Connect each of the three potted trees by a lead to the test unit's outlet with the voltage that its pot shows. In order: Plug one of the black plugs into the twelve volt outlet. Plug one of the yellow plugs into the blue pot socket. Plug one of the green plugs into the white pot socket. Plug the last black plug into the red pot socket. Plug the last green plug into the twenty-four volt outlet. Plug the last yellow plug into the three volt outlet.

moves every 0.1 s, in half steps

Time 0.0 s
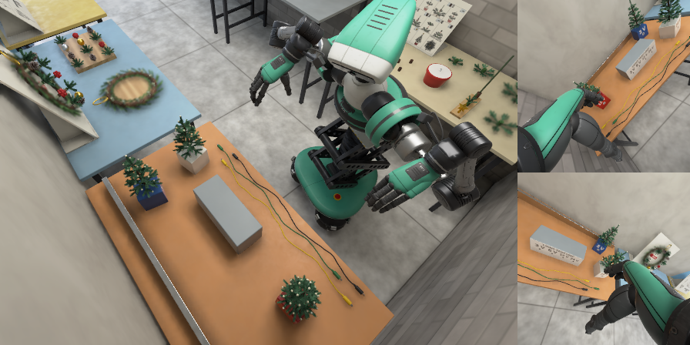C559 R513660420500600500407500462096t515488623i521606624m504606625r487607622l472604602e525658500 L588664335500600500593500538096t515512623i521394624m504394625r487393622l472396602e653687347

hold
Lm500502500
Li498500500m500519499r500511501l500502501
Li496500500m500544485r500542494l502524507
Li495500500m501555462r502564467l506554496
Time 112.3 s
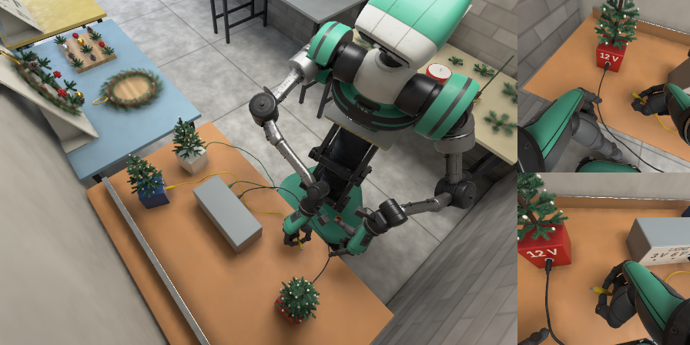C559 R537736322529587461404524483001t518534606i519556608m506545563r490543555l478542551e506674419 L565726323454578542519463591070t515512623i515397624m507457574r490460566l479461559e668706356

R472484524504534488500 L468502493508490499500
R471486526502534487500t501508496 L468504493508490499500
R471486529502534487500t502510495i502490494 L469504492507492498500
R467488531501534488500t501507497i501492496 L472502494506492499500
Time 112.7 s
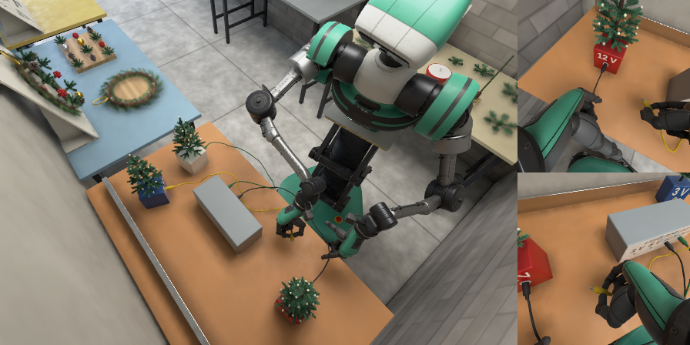C559 R530732328526585455406533508001t518534606i519556608m506545563r490543555l478542551e504675423 L558727321452576543513457590070t515512623i515397624m507457574r490460566l479461559e659708355

R467490531501534488500t501508496i501491495 L476502495506492499500
R469494532500536490500t501507497i501492496 L479502494506494499500
R471498536498536489500 L478502496506494499500
R471504539498534489500 L480502497504494501500
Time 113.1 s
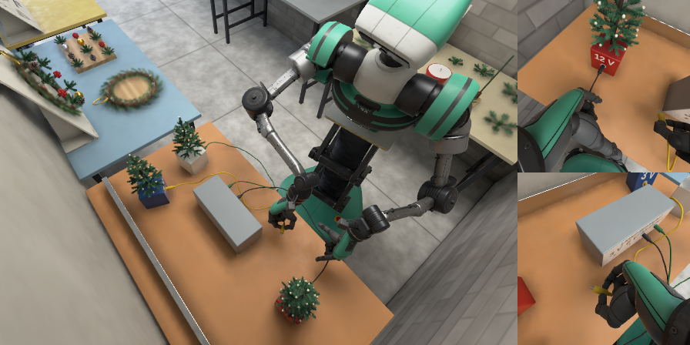C559 R523731334520583448415541533001t518534606i519556608m506545563r490543555l478542551e501676428 L553727320450574544508453588070t515512623i515397624m507457574r490460566l479461559e653709354

R472510541497534490500 L482504497504494501500
R476514542494534491500 L484502495503496500500
R479520542494534491500 L486502495503496500500
R479524539494534491500 L487502498503496500500
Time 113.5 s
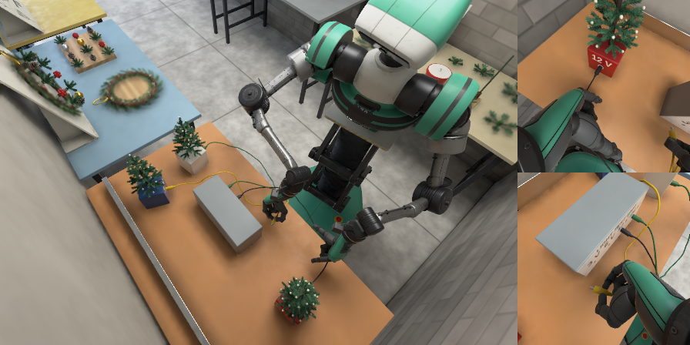C559 R517733342513581442427548550001t518534606i519556608m506545563r490543555l478542551e498679435 L549728319448573544506451587070t515512623i515397624m507457574r490460566l479461559e649709354

R481526536493534492500 L488502499503496500500
R483526532492532494500 L490500497503496500500
R486522525492530494500 L490500497503498500500
R484516511494524495500 L491500498503498500500
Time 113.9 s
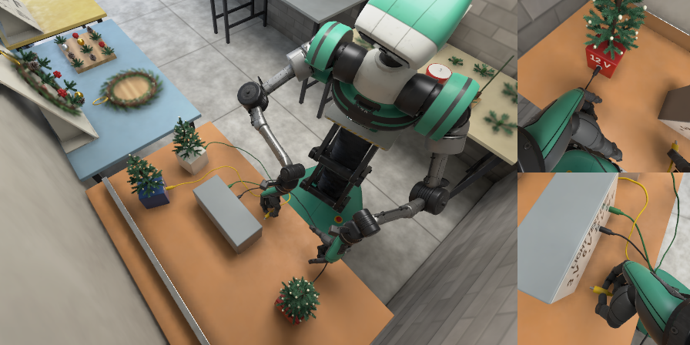C559 R512739349501576435447555564001t518534606i519556608m506545563r490543555l478542551e497682442 L546729318447572545503449586070t515512623i515397624m507457574r490460566l479461559e646709353

R484508495497514498500 L491502498
R482502487498506499500 L492502497502498501500
R481500486 L494500498502498501500
R484500488 L496498499502498501500
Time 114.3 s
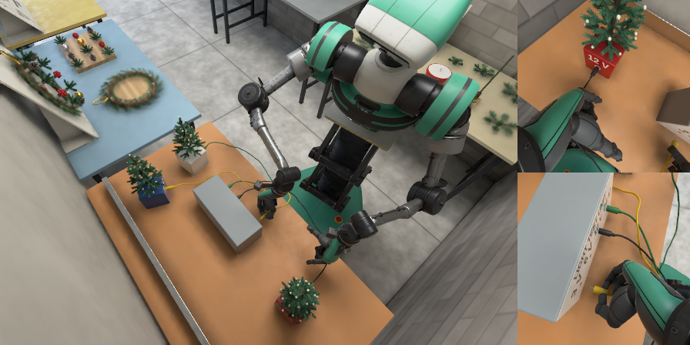C559 R508741347498575434452557567001t518534606i519556608m506545563r490543555l478542551e498683441 L545729318446571545502447585070t515512623i515397624m507457574r490460566l479461559e645709353

R492498494499500502500
L499500502
hold
hold
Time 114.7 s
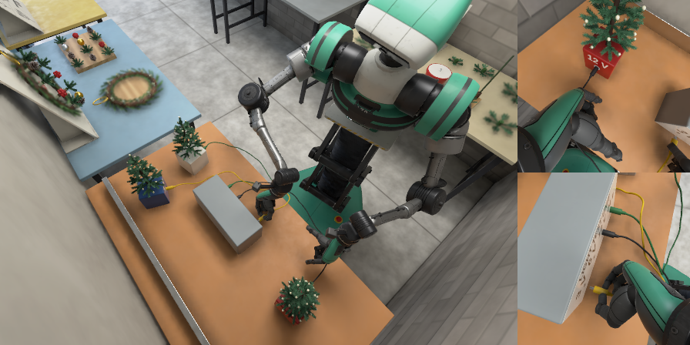C559 R507741347497575434452557566001t518534606i519556608m506545563r490543555l478542551e498683440 L544729318446571545502447585070t515512623i515397624m507457574r490460566l479461559e644709353

hold
R496498499
R491496496
R490496493
R492498494
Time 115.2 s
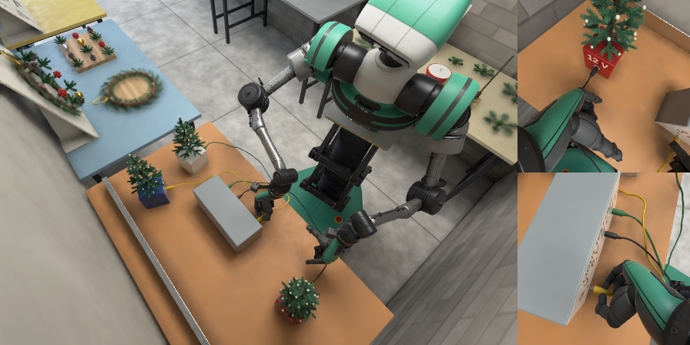C559 R506740346497575434452557566001t518534606i519556608m506545563r490543555l478542551e498682440 L544729318446571545502447585070t515512623i515397624m507457574r490460566l479461559e644709353

R494500495
R494500495
R494500495
R490498493
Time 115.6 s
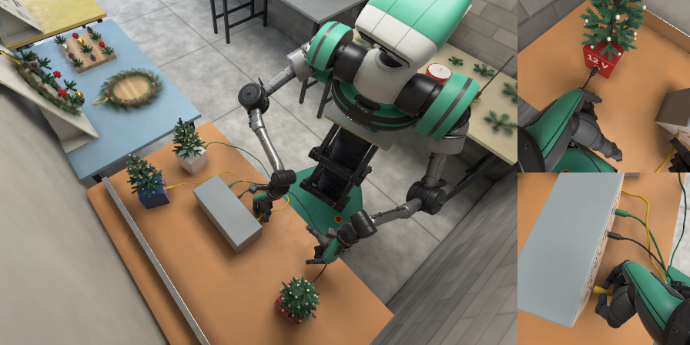C559 R504740345497575434452557566001t518534606i519556608m506545563r490543555l478542551e498682439 L544729318446571545502447585070t515512623i515397624m507457574r490460566l479461559e644709353

R489498492t501509496i502490494
R487498490t501511495i502489493
R487498488t502512494i503487492
R485496486t503514493i503486491
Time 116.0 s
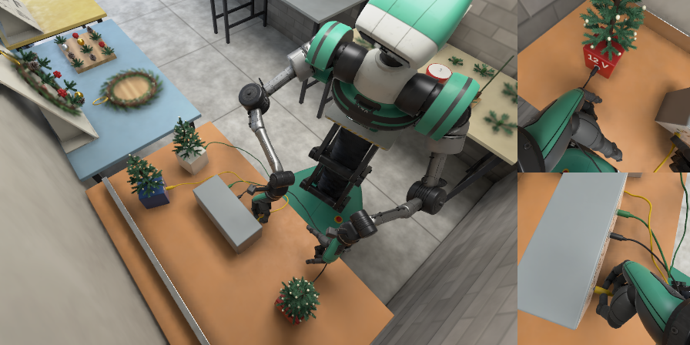C559 R503740344498575434452557567001t516535606i519556608m506545563r490543555l478542551e498682438 L544729318446571545502447585070t515512623i515397624m507457574r490460566l479461559e644709353

R484496485t504515492i504484489
R485498484t504516492
R487496488
hold
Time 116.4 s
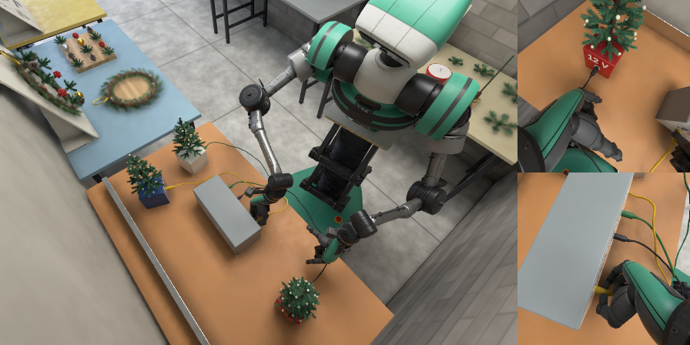C559 R502740342497575434452557567001t517535606i519556608m506545563r490543555l478542551e499681437 L544729318446571545502447585070t515512623i515397624m507457574r490460566l479461559e644709353

R493498500
R495500504
hold
hold
R496498502t502509496i502491495
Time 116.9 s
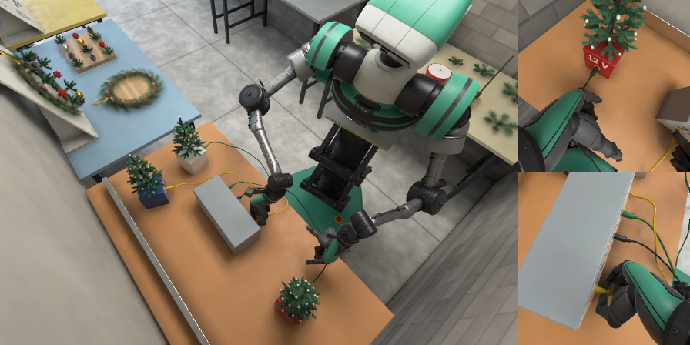C559 R502740342497575434452557566001t517535606i519556608m506545563r490543555l478542551e498681437 L544729318446571545502447585070t515512623i515397624m507457574r490460566l479461559e644709353

Rt499500500i500499500
Rt500499500i500501500
Rt500498500i500502500
Rt501498499i500502499
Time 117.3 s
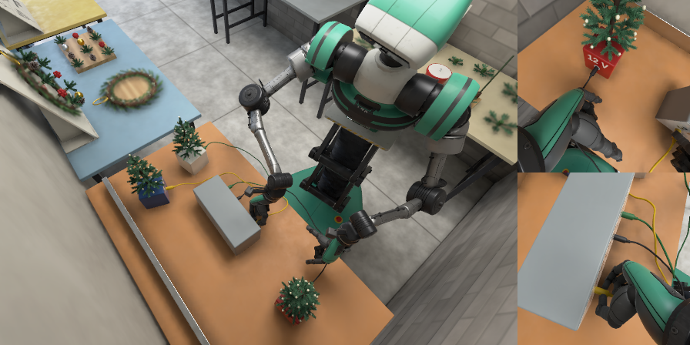C559 R501740342497575434452557566003t517533607i518558608m506545563r490543555l478542551e498681438 L544729318446571545502447585070t515512623i515397624m507457574r490460566l479461559e644709353

Rt500497499i499503499
Rt500491500i499509500m500499504r500498504l500499503
Rt500490500m500498507r500499503
Rt500496500i499506500m500498508r500498507l501498506
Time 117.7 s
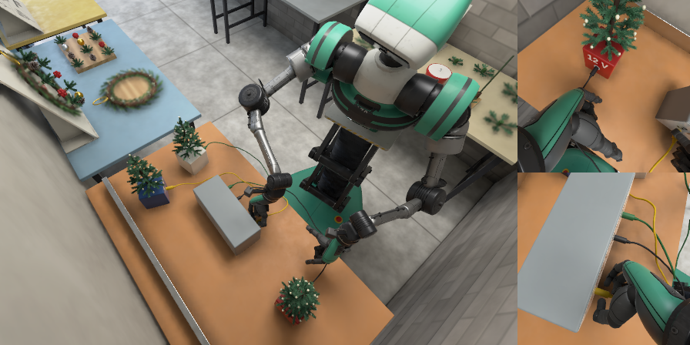C559 R501740342497575434452557566016t517523606i518566608m506543568r490542559l478541553e498681438 L544729318446571545502447585070t515512623i515397624m507457574r490460566l479461559e644709353

R500500500t500501500m500500506r500499504l500499503
R504494508m500501504l500500503 L503496502498500499500
R513484522t500502500m500501503r500500502l500500502 L505492506
R518470536500496500500r500500502 L508488509496502499500
